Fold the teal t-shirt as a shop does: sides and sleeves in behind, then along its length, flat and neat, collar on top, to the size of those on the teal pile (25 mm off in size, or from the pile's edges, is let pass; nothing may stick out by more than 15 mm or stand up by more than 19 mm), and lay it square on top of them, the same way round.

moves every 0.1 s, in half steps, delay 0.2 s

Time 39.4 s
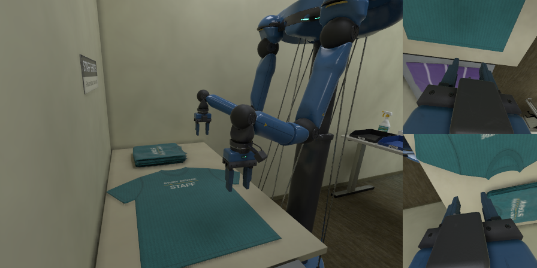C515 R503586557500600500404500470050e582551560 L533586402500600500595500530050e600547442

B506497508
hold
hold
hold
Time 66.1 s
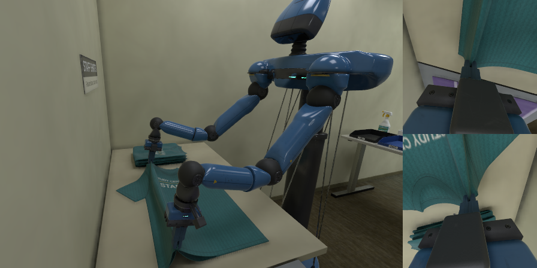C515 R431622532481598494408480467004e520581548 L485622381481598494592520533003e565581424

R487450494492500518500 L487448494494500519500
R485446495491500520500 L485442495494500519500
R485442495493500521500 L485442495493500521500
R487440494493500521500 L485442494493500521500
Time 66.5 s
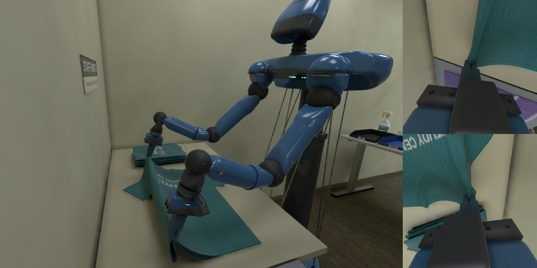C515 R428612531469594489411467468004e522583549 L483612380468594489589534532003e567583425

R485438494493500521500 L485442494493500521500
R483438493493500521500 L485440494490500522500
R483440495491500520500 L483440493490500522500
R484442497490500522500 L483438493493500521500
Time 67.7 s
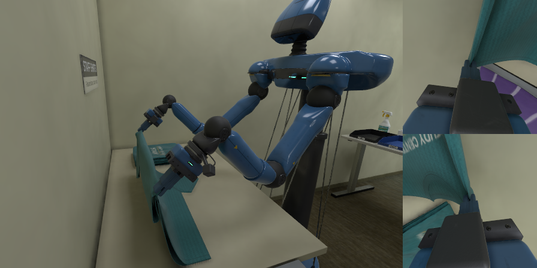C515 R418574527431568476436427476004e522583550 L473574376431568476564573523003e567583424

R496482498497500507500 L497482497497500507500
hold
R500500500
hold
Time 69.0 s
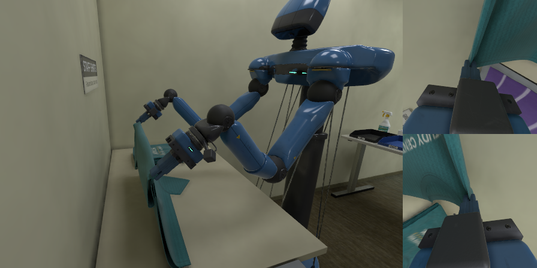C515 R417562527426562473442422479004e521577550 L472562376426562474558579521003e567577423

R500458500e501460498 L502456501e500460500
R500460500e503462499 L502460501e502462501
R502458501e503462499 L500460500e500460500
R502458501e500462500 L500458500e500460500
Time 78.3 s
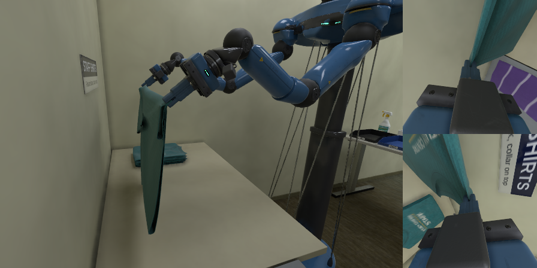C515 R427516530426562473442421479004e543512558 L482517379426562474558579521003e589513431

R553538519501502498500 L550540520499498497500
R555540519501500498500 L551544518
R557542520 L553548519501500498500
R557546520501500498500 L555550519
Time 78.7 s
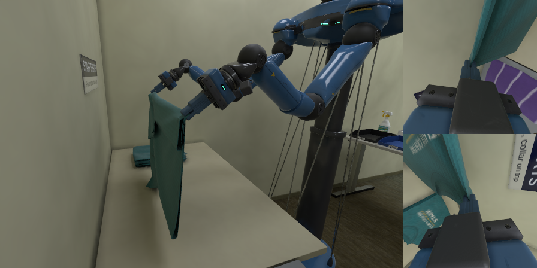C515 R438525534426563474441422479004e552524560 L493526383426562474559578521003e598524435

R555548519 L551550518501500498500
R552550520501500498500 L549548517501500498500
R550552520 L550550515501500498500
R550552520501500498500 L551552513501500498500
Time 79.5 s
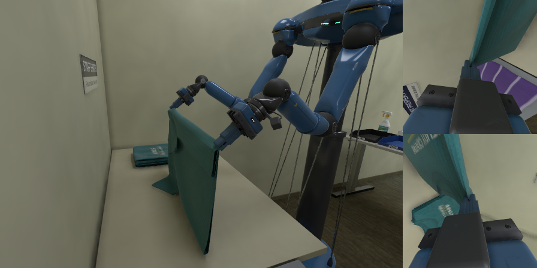C515 R462547543428565475439424478004e576542566 L515548391428565475561576522003e619542446

R532548512501500498500 L532548512
R530542511 L530544511
R526540509 L526538509
R520534509500500500500 L523532508501500498500
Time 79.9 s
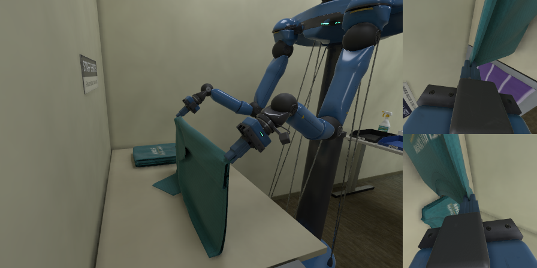C515 R470559545429566475438425478004e587547567 L523559394429566475562575523003e627546451

R513518506 L514518504
hold
hold
hold
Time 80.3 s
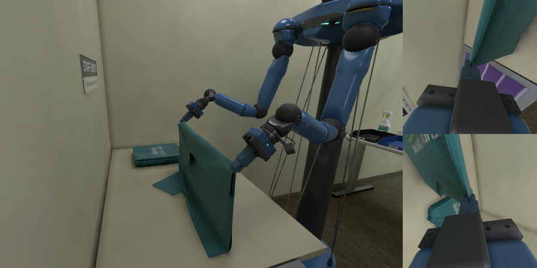C515 R475566547430567475437425477004e593549568 L528566395430567475563574523003e632548454

hold
hold
hold
hold
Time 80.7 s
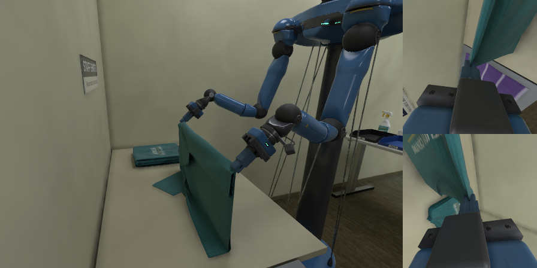C515 R475566547430567475437426477004e593549568 L528566395430567475563574523003e632548454

hold
hold
hold
hold
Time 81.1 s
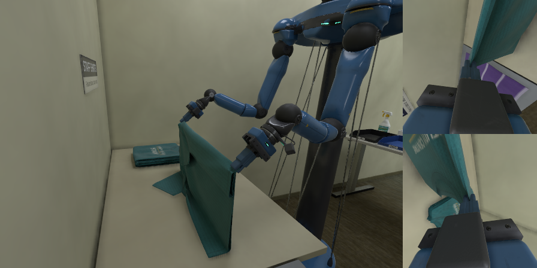C515 R475566547430567475437425477004e592549568 L528566395430567475563574523003e632548454

hold
hold
hold
hold
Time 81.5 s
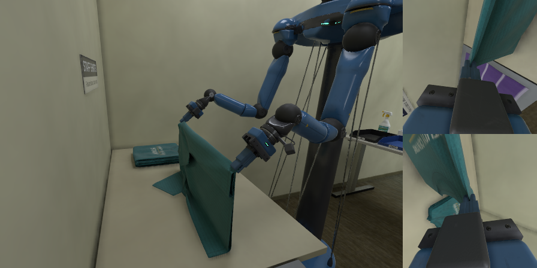C515 R475566547430567475437425477004e592549568 L528566395430567475563574523003e632548454

hold
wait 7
R497498501 B499500500
R496498500 L496500498 B498500500
R493498497 L493498497 B496500500
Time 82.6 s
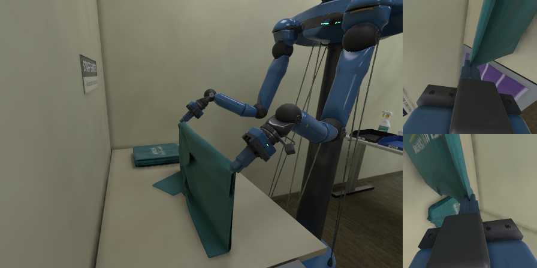C515 R475566547430567475437425477004e592549568 L528566395430567475563574523003e632548454

R491498496 L491498496 B494500500
R489498495 L487498494 B492500500
R485498494 L483496493 B490500500
R481498494 L482496492 B489500500
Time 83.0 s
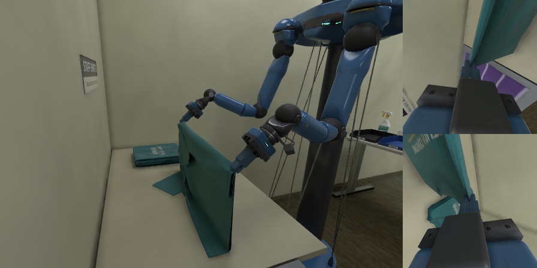C515 R474566547430567475437426477004e592548569 L528567395430567476563574523003e633548454

R479498493 L480500491 B488500500
R475498491 L478498490 B487500500
R474498491 L476498490 B486499500
R474498491 L474498489 B485499500
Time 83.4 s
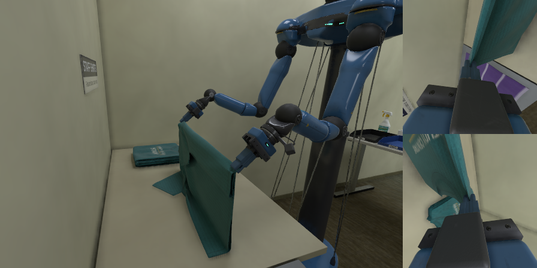C515 R475566547430567475437426477004e593547569 L528566395430567475563574523003e633546453

R474498491 L474498491 B485500500
R474498491 L474498491 B484500500
R472496488 L472498488 B484500500
R472498488 L472498488 B484500500
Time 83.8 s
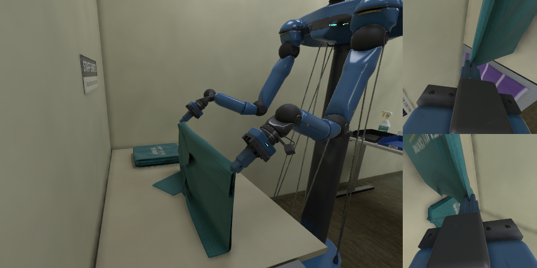C515 R474566547430567475437426477004e593544571 L528566395430567475563574523003e634544453

R474498489 L474498489 B485500500
R474498491 L476500490 B486500500
R475500491 L475498491 B487500500
R477500492 L477498492 B488499500
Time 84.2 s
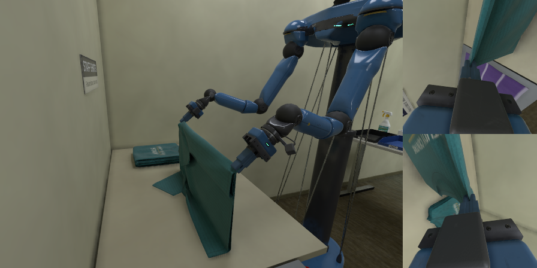C515 R475565547430567475437425477004e594541572 L528566395430567476563574523003e636541452

R481500494 L480498491 B489499500
R483498495 L483500493 B490500500
R486498496 L487498494 B492500500
R489496495 L491498496 B494500500
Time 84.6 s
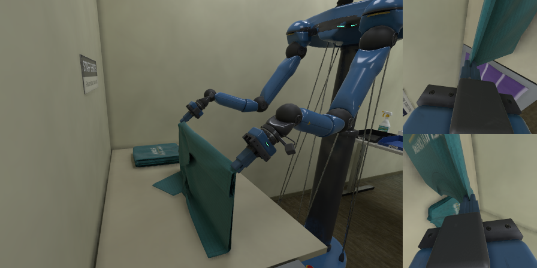C515 R474566547430567475437425477004e594539573 L528566395430567476563574523003e636538452

R493498497500500500500 L493500497 B495500500
R494500498 L494500498
hold
hold
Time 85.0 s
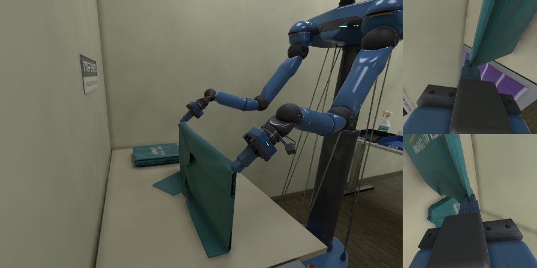C515 R475565547430567475437426477004e594537573 L528566395430567475563574523003e637536452

hold
L501500498
hold
hold
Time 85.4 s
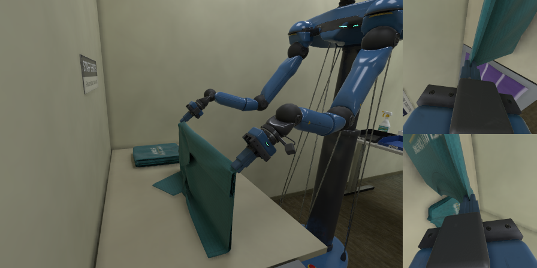C515 R474566547430567475437426477004e594537573 L528566395430567475563574523003e637536452

hold
hold
hold
hold
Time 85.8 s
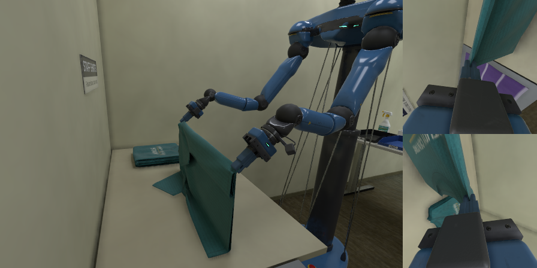C515 R475565547430567475437426477004e594537573 L528566395430567475563574523003e637536452

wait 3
R510510502 L512510503
R519524506 L521520507
R526530509500500500500 L528528510500500500500
R530532511 L532532512
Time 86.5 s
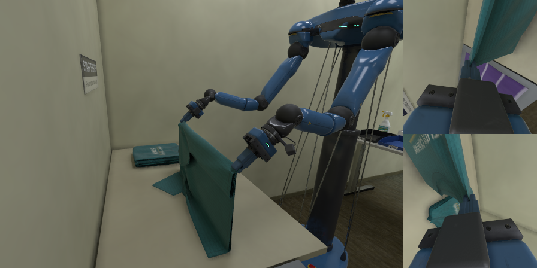C515 R475566547430567475437426477004e595537573 L529567396430567475563574523003e638537452

R535538515500500500500 L536536513
R538542519501500498500 L539542515501500498500
R542544518 L542546518
R545550517 L544548519
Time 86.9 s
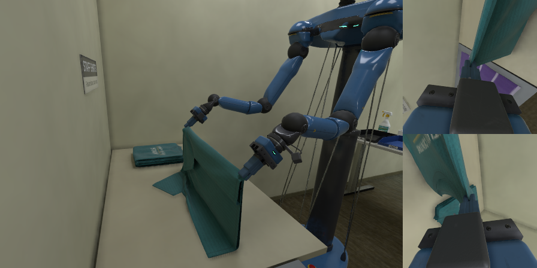C515 R482574550430567475437426477004e602541575 L536575398430567476563574523003e644541456

R551554518501500498500 L548550519501500498500
R555556519 L551554518
R554558521 L553556519
R553558523500500500500 L554556521499500497500
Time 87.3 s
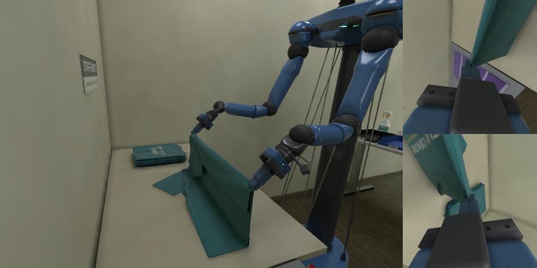C515 R492586554431569476436427477004e612546577 L546586402431568476564573523003e653546461

R554558521501500498500 L556556522
R555558519 L556560522501500498500
R555558519501500498500 L556562522
R555558519 L557562520501500498500
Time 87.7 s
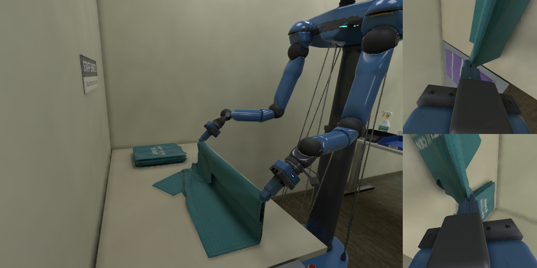C515 R504599558432569476435428476004e623549579 L558598407432569476565572523003e663549467

R557558520501500498500 L558558521
R558558521 L558554523501500498500
R557556520501502498500 L557552520
R553554519 L555554519499498497500
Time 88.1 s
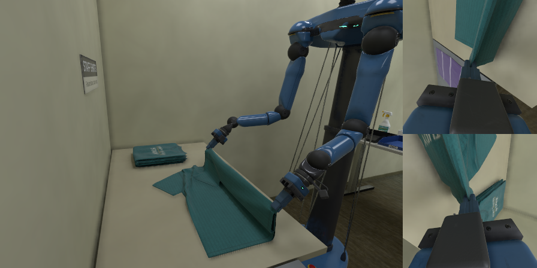C515 R517612563433570476434429476004e633551580 L570612412433570477566571524003e671551472

R551552518501500498500 L551552518
R549548517 L547550516501500498500
R548546514502500496500 L545546517
R544542515502500496500 L543542516502500496500
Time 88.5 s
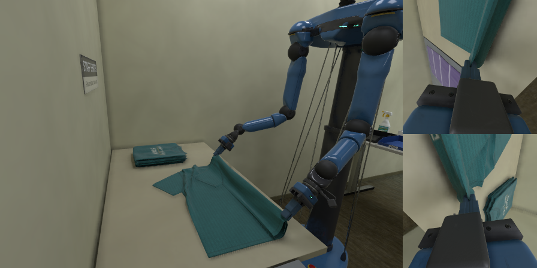C515 R529624567434571477433430476004e641552581 L582624416434571476567570524003e678552477

R540536513502500496500 L540538513
R535530511 L535534511502500496500
R531528509502500496500 L531528509
R525522509 L525522507500500496500
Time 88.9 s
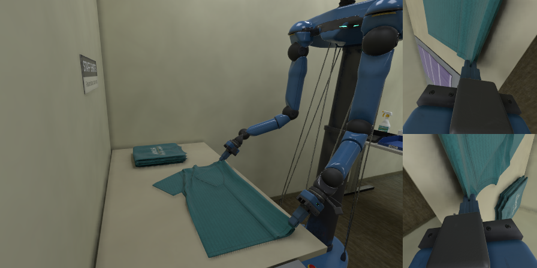C515 R538634570436573477431432475004e646552580 L592634420435573477569568525003e681552480

R513512506 L515512505
hold
hold
hold
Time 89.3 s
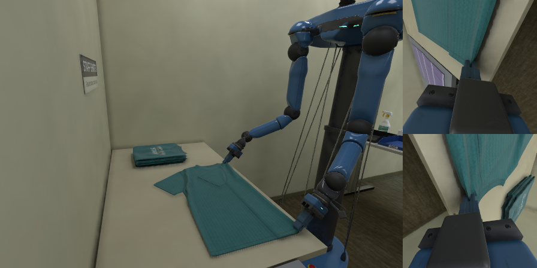C515 R544639572437574478430433475004e648552580 L597639421437574477570567525003e683552481

R498496499500500500514 L496498498500500500514
R494494499500500500516 L494496498502500501517
R494492499 L494494498
R494492498 L494494498500500500500
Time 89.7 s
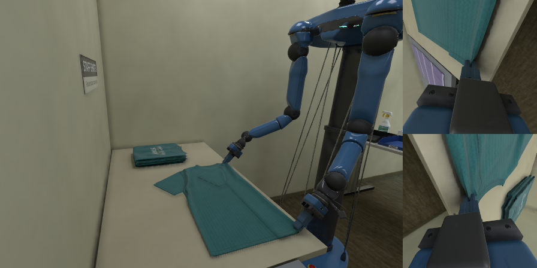C515 R543638572437574478430433475004e648552580 L597638421437574478570567525003e683552481

L498496499
R502496501 L503496499
R506492502 L506492502
R511488505 L509488504
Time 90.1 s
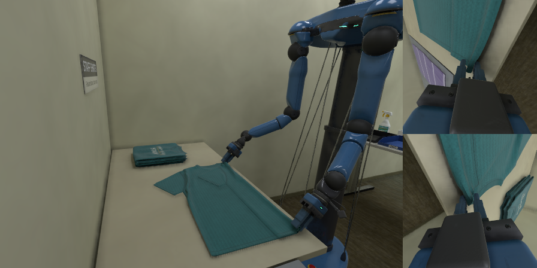C515 R542637571437574478430433475020e648552580 L596637421437574478570567525020e682552481

R517482507 L517482507
R522474510500500500504 L522472510500500500504
R524460510 L526460509
R526450509500500500510 L526450509500500500510
